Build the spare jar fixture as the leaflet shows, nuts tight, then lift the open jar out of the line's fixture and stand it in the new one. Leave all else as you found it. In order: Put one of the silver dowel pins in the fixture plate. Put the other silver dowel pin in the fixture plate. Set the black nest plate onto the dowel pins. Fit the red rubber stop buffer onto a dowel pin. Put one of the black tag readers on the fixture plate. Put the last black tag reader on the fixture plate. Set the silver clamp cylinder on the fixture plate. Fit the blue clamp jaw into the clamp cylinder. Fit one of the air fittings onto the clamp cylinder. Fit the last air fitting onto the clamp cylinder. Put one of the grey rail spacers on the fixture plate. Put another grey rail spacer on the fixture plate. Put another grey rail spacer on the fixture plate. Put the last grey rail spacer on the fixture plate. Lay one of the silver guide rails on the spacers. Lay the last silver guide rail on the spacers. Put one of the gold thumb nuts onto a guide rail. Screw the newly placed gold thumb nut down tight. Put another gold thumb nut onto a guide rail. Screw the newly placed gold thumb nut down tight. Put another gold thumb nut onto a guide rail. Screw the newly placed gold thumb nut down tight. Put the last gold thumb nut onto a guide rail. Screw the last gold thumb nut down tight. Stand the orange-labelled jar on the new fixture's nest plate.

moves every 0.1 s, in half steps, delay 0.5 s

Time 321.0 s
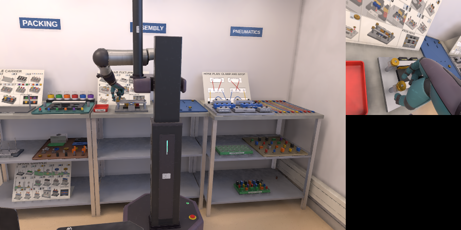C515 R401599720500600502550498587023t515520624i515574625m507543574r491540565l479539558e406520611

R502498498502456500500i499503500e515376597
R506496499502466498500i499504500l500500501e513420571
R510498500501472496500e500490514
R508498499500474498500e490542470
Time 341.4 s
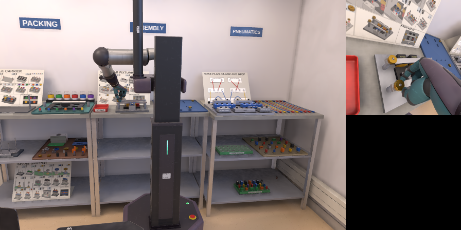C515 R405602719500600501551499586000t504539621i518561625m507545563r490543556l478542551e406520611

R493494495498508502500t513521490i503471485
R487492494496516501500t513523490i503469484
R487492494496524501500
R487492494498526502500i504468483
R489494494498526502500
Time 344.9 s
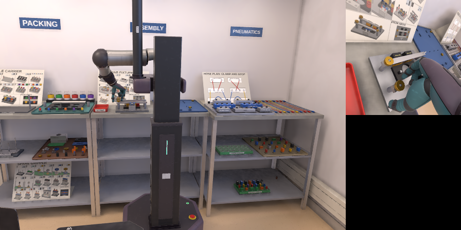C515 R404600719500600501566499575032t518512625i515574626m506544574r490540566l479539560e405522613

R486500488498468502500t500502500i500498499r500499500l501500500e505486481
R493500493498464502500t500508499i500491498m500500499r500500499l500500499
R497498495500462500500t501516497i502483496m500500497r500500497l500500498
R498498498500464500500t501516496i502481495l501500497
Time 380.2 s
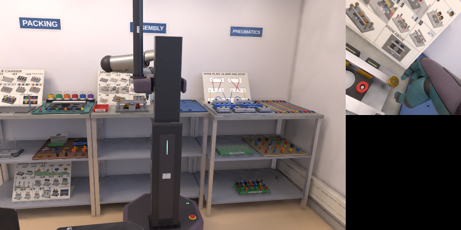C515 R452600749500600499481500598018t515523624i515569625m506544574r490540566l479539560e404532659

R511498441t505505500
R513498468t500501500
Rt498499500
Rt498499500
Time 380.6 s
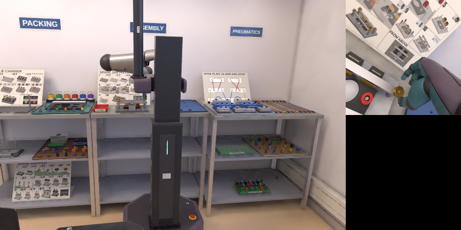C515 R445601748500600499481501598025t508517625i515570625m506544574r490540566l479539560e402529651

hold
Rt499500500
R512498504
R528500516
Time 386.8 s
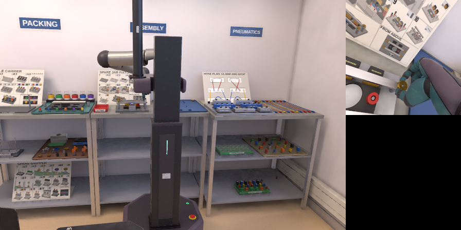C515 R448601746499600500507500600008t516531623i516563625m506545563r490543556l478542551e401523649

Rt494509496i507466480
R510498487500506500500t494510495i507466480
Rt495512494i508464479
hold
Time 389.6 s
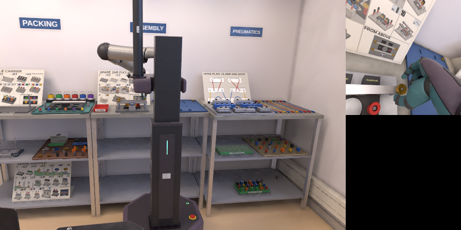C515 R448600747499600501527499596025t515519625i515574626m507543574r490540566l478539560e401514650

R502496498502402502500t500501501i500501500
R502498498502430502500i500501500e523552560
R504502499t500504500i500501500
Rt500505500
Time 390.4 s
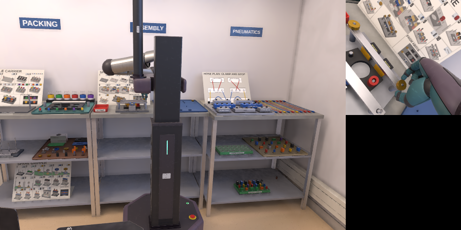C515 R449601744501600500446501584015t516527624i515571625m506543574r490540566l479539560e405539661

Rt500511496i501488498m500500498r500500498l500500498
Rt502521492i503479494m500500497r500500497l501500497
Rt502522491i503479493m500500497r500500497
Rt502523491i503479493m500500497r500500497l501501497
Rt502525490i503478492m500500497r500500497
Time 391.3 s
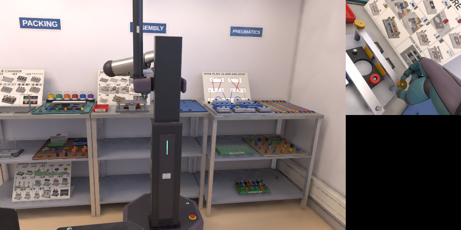C515 R449601744500600500444501583007t516533623i516567624m506543571r490540563l479539557e406540662

R502498498500524500500
R502498498502534500500t503525490m500501498l500501498
R502498500502536500500m500501498r500501498
R502498500502538500500
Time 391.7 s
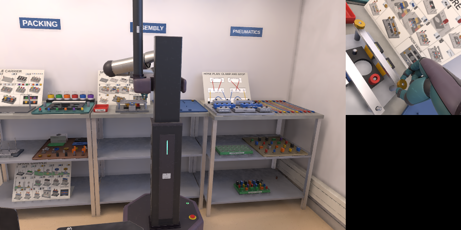C515 R449601744501600500444501583007t516533624i517567624m506543567r490540560l479540554e406540662

R502498500500536500500
R502498500500530500500t506525490m500501499r499502499l500501500
R502498498500522500500
R502498498500516500500
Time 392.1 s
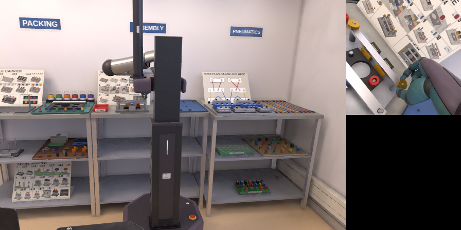C515 R449601744500600500455500589007t514533624i517567624m506544564r490541557l478541552e404537658

R502498498500514500500
R502498500500514500500t509525490e498494488
R502498498500498500500
hold
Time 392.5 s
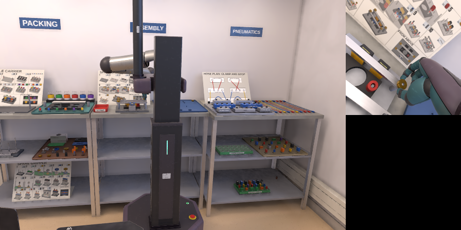C515 R449601744500600500472500596008t513533623i518567624m506545563r490543556l478542551e403533654

hold
Rt510525489
hold
R502498500500502500500t511532485i503472489
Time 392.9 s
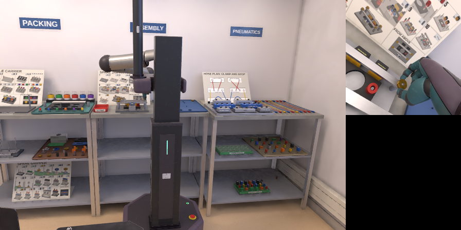C515 R449601744500600500479500598008t512533623i518567624m506545563r490543556l478542551e402532653

R500498502502510500500t511536481i503467485
R498498502502516500500t510536481i498465483
R497496504502522500500t505535482i491474487
R505496505500524500500t508536482i499470485
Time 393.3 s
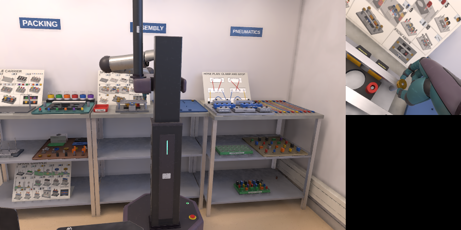C515 R449601744500600500476500597008t513533623i518567624m506545563r490543556l478542551e403533653

R509496506500526500500
R512496504502526498500
R512496504502522498500
R514498504502518498500
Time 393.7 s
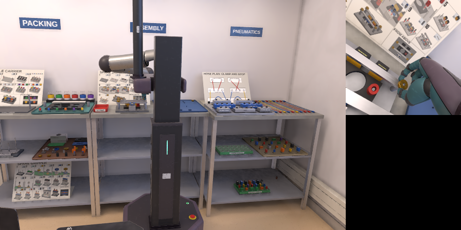C515 R448601744500600500482500598005t509534623i520563624m506545563r490543556l478542551e402531651

R514498504500514498500
R514496502500512498500
R516496502500512498500
R516496502500514498500
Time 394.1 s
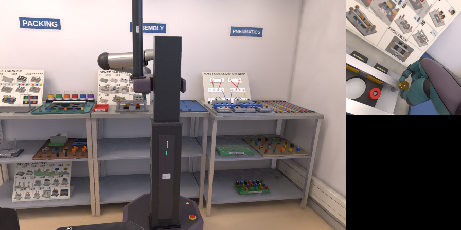C515 R447601744499600500494500600005t505534623i519562624m506545563r490543556l478542551e402527649

R516498502500518498500
R516496502500522498500
R516496502502520498500
R518496503502518498500
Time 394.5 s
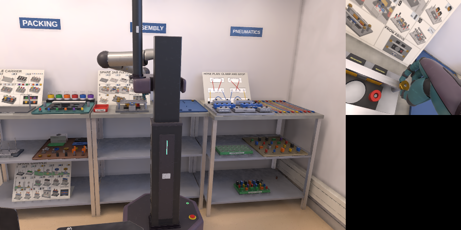C515 R447601744499600500500500600004t504534622i519561624m506545563r490543556l478542551e401525649

R518496501501514496500
R518496503501512496500
R520496501501512496500
R520496501502514498500
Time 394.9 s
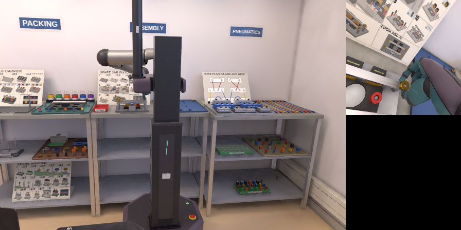C515 R447601744499600499508501600004t502534622i519560623m506545562r490543556l478542551e401521649

R520496501500518498500
R520496501500520498500
R525496498501516496500t502531483i503474486
Rt499522487
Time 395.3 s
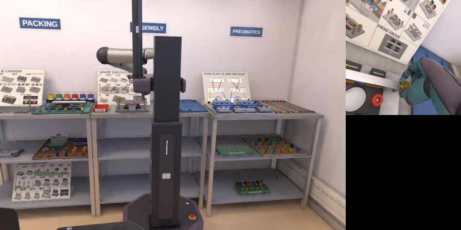C515 R446602744499600499514501599003t508534623i519559623m506545562r490543556l478542551e401519648

Ri504473485
Rt499522488
Ri504472484
Rt499521487
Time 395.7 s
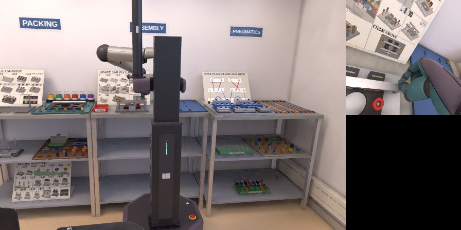C515 R446602745499600500522501598000t522551618i518555622m506545562r490543556l478542551e401514649

Rt497519488i504472484
R521494493500500500500t495504497i502484492m500500502r500499502l500500501
R523492494t492480505i498505501m500499505r500498506l501498505
R523490494t491466506i497517502m500497509r501496507
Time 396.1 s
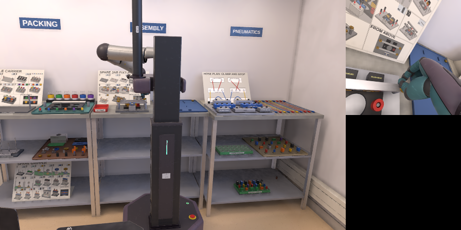C515 R446601745499600500523500597000t523554618i518556623m506545562r490543556l478542551e401514649

Rt491465506i497520502m500498508r500498507l501498506
R516496490t489466504i498516501m500500506
Rt491482500i499505500m500500502r500501503l500499503
Rt498498500i500499500m500501502
Rt501505500r500500501
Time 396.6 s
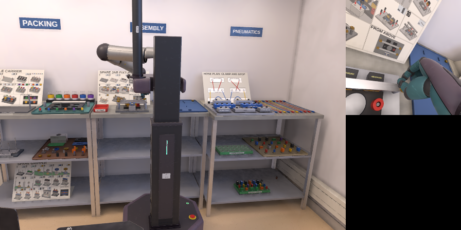C515 R446601745498600500522500598000t523548619i518558624m506544566r490541560l478541554e401514649

Rt502506501
hold
R502498498500496500500t501501500i500499500
R502496498500484500500t501508499i501491499m500500499r500500499l501500499
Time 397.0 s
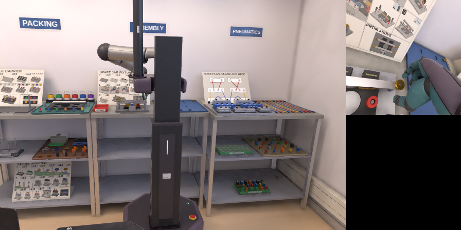C515 R449600744499600500523500597032t513512624i514577625m506543573r490540565l479539559e402514649

R505496497500470498500t500502500i500498500m500499500r500501500l501500500
R505498497500460498500t501512498i501489498m500500498r500500498l500501499
R504498499500456498500t500499500i500503500m500500501r500500501l500500501
R504498499502456500500
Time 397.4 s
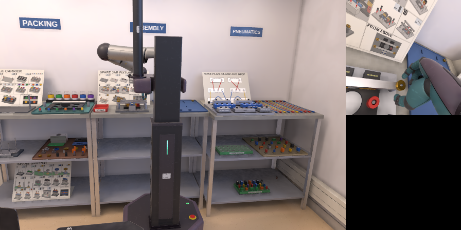C515 R449600744499600500523500597026t515518625i515575625m507544574r490540566l478539559e401514649

R502498498502456500500i499505501r500500501l500500501
R502498498500456502500
R502498498500454502500i500500501e508546530
R504498499500454502500i500499500
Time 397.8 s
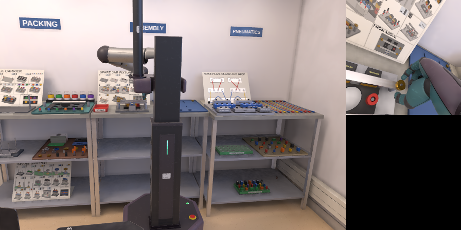C515 R449600744500600500508500600014t515526623i516568625m507544573r490540565l479539559e401521649

R502498498500458500500t500504501i500494500
R502500498t500504500i500493499
R502502498t500504500i500494500
R502504498500494502500t500505500i500494500
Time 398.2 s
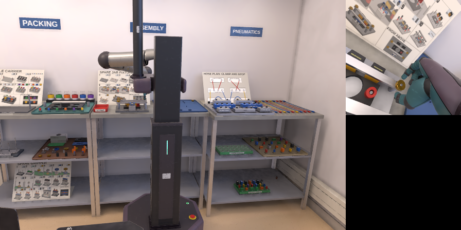C515 R449600744500600500483500599021t515522624i515573626m507544575r490540566l479539560e402529653

Ri500500499
Rt500504500i500501499
Rt500504500
Rt500505500i500501501
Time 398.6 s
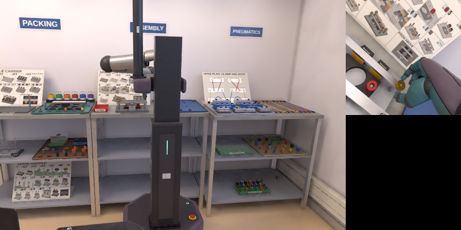C515 R449600744501600500464500593015t515525624i515568625m507544575r490540566l479539560e403533657

Rt500507498i501493499m500500499r500500499l500500499
Rt501517494i502483495m500500497r500500497l501500497
Rt503526489i504474490
Rt503526489m500500497r500500497l501501497
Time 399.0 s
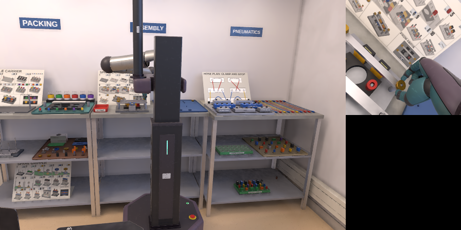C515 R449600744500600500462500593011t515530625i515568625m507544575r490540566l479539560e404533658

Rt503527489i505474490m500500497r500500497l501500497
Rm500500497r500500497l500500498
Rm500500497r500500497l500500498
R500498498500504500500
R498498498500514500500m500500497r500501497l500501498
R498498498500524500500
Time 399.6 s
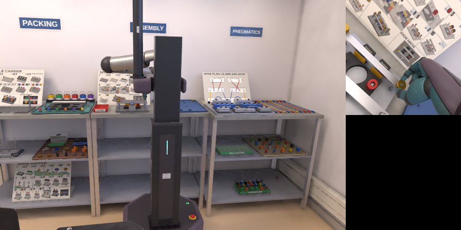C515 R449601744500600500462500593007t515532624i516566625m507544571r490540562l479540556e404534658

R498498498500532500500m500500497l500501498
R498498498500536500500t503527489m500500497r500501498
R498498498502536500500
R500498500502538500500t506527489m500501498r499501499l500501499e493472469
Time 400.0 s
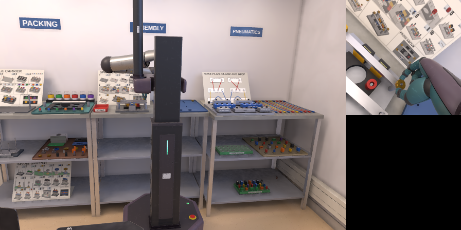C515 R449601744500600500465500594008t516532624i519566625m507544567r490540559l479540553e403533657

R500498500500538500500
R500498500500538500500t509527489r499502499
R500498500500538500500
R500498500500538500500
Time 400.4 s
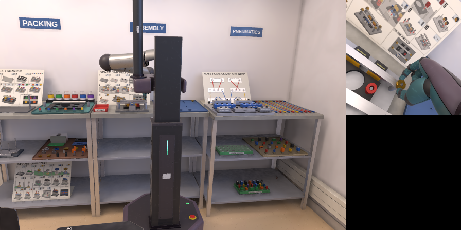C515 R449601744500600500482500598007t513532624i520566625m507544564r490542556l478541552e402528653

R500498500500540500500t512527489
R502498500500538500500
R502498498500494500500t515527489
hold
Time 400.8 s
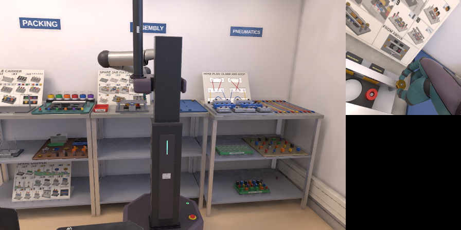C515 R449601744500600500503500600007t511533624i521565625m507545562r489543556l478542551e401523650

hold
hold
hold
R506498499502508500500t508532485i500471487
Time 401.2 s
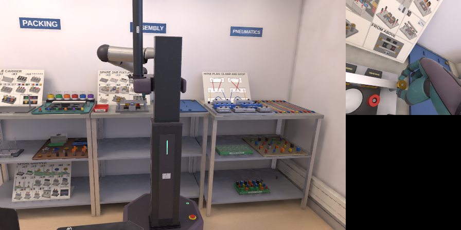C515 R448601744499600500519501598007t515533624i521564625m507545562r489543556l478542551e401515649

R506498499502516500500t509537480i502465482
R508498499500522500500t509539479e499472496
R515498494500526498500t495526486i506465482e502466500
R512496486498526498500t493505499e502458498
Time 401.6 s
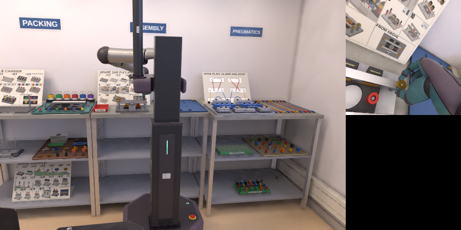C515 R449601744500600500510500600007t518533624i521564625m507545562r489543556l478542551e401519649

R510496485500526498500e504450503
R510498487498524498500t493505498i506470483e503454505
Rt493506497i506469483e505464509
R508498489
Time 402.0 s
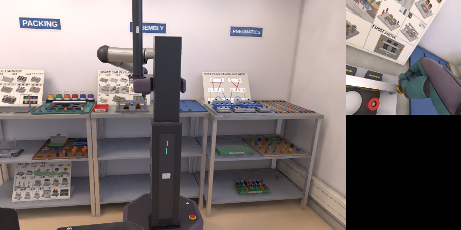C515 R448601746499600500519500598000t527563610i516557622m507545562r489543556l478542551e401516650

hold
Rt493503499i506473486m500501499r500501499l500501499
Rt492495503i503481491m500501498r500501498l500501498
R502498498500500500500t492488507i502489495m500501497r500501498
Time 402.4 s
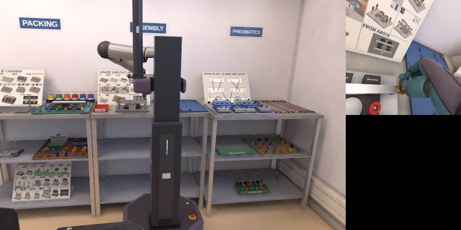C515 R448601746500600500531500595000t526562612i516556623m507545562r489543556l478542551e402510650

Rt489482508i498497498r500501498l500501498
Rt486477510i493505501l500500499
Rm500499503r500499502l501499502
Rt492485505m500498506r500499504l501498504
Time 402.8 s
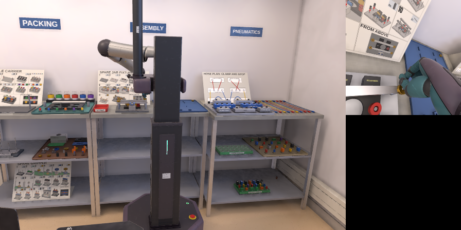C515 R449601745500600500532500595000t528561613i519557624m507546561r490544555l478543550e402508651

Rt493491503i500497499m500498507r500498505l501498505
Rt495506497i503482492r500499504
Rt497519489i505469483m500500502r500499501
Rt498521487i506471483m500501499r500500499l501500499
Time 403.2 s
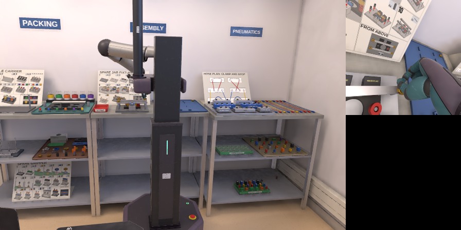C515 R448600746500600501532499595000t524549619i516560625m507546560r490544554l477543549e402508651

Rl500500499
R505496495t495508495i502482491m499500500r500500501l501500500
R505494495t492485504i499503500m500498504r500500503l501499504
R503492494t490469507i496518503m500500506r500499504l500499503
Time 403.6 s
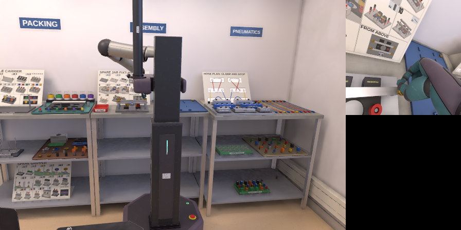C515 R448600746500600500532500595000t523551618i517556622m507544566r490542559l478541554e402508651

R502492498t490470507i493519503m500500506l501498504
Rt490469506i497514502m499500505r500500502l500498503
Rt490476502m500500502r500500502
Rt496491500m500500502r500500502l500500502
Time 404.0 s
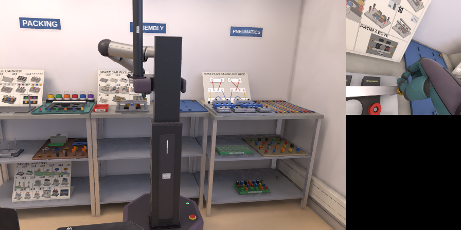C515 R449600746500600500533500595000t526549618i522556623m506544567r490542560l479540554e402508651

Rt500501500r500500502
Rt502505500r500500502
Rt502505500
R503500496500496500500t501505500i500498500r500499501l500501500
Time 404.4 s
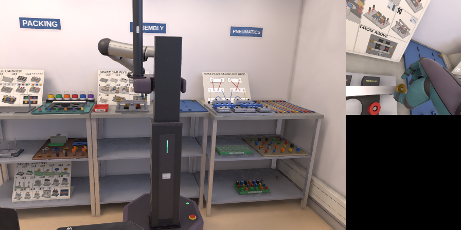C515 R449599745500600500533500595027t514517624i515574626m506543573r490541563l479538558e402507651

R510504487498472500500t501508499i501490498m500500499r500499500e493568483
R515506480498442500500t500502500i500498500m500501500
R513504482500418502500
R507500491502404502500m500500501r500500501e506626525
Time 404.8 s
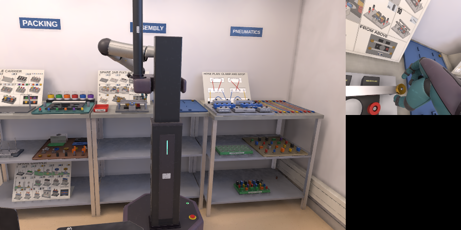C515 R449599746500600500532500595026t515518624i515575626m506543574r490541565l479538559e402507651

R505496497504400503500e516612551
R502496500504400503500
R502496500502426502500
R502500498502454502500t500505500i500494500
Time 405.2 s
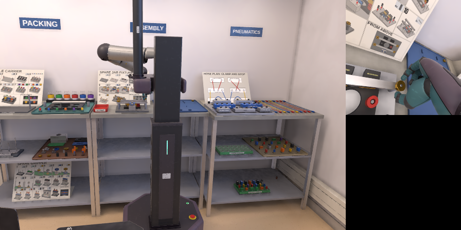C515 R450601743501600498510502599020t515522624i515571625m506544574r490540566l478539559e401520649

hold
R502502498t500505500i500493499
Rt500504500i500498499
Rt500503500
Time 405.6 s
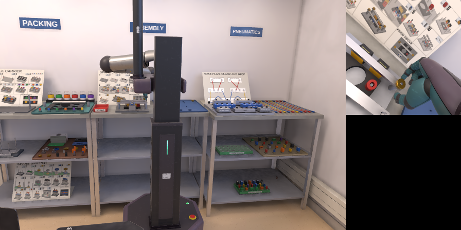C515 R450600743501600500460501592022t515521624i515572626m506544575r490540566l478539559e404535658

Rt500504500
Rt500504500i500499500
Ri500499500
Rt500503500i500499500
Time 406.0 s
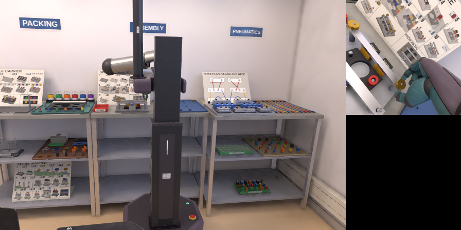C515 R450601743500600500452500588014t515527624i515568626m506543575r490540566l478539559e405537660

Rt500505499i501493499m500500499r500500499
Rt502520493i504477493m500500497r500500497l501500498
Rt504533484i506464484
Rt505537481i507461481m500500497r500500497l501500497
Rt504537480i506461480m500500497r500500497
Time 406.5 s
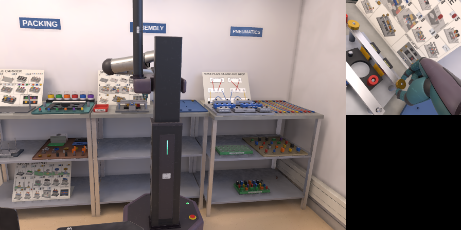C515 R450601743500600500452500588009t515532624i515568625m506544574r490540566l478539559e405537660

Rt504537481m500500497r500500497l500500498
Rm500500497r500500497l500500498
Rm500500497r500500497l500501498
hold
Rm500500497r500501497l500501498
hold
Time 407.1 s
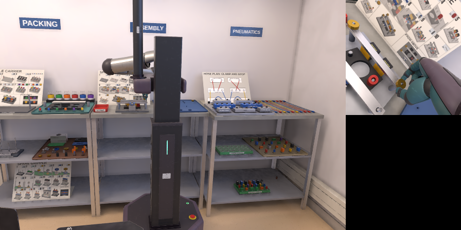C515 R450601743500600500452500588006t516534624i515567625m507544570r490540562l479539556e405537660

Rm500500497l500501498
Rm500501498r499501499
hold
hold
R503500496500512500500r500502499
